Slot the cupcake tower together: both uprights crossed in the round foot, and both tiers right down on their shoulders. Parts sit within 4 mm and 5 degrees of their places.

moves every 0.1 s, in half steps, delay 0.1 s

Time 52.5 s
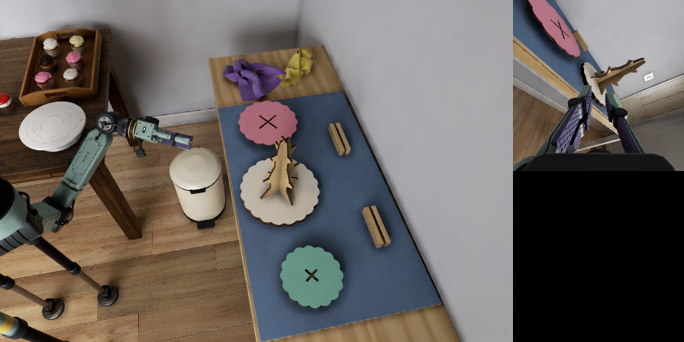C556 R446725434597513481502413451022e335767390

R538520538479476501503
R538522538477476501497
R537520540477476501500
R538518542477476501500e512498511
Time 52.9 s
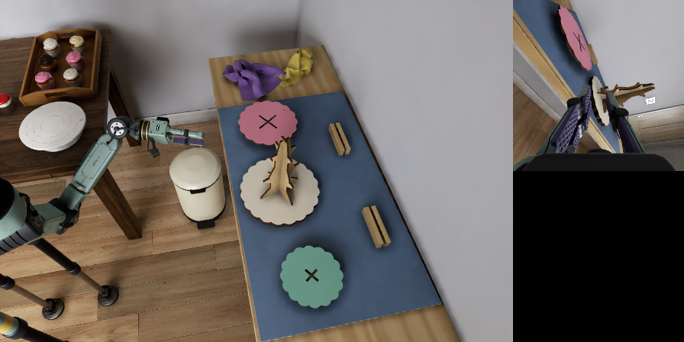C556 R455729443599512496510406467022e340769390

R540520543477476501500
R540522541479476501500
R546524541480478496500
R551524544480482492500
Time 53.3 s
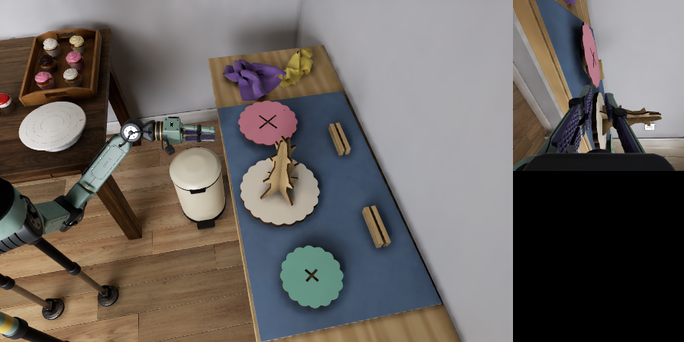C556 R463734451599513510515402485021e343768392

R550522540483486493500
R541518533487488494500
R529512522492490494500e515496507
R517508513494494496500
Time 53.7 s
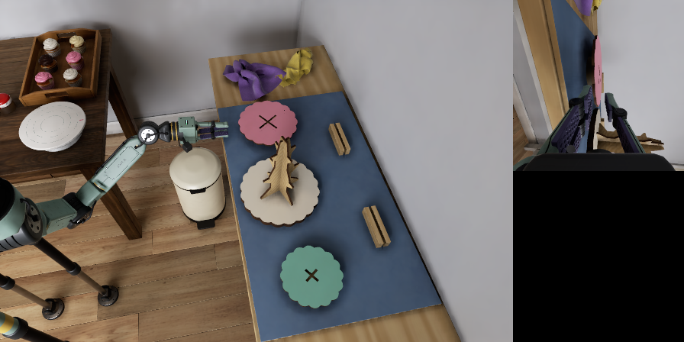C556 R473738460598510519511401499021e350767395

R509504508
hold
hold
R502502499500500500494
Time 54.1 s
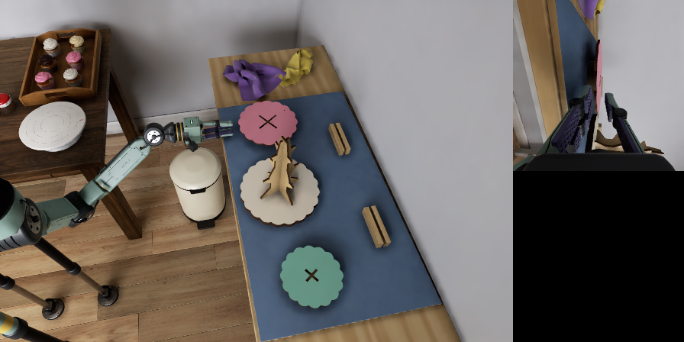C556 R476739462597509521509400502021e351767395

R506504500
R513506502
R516508505
R523510507
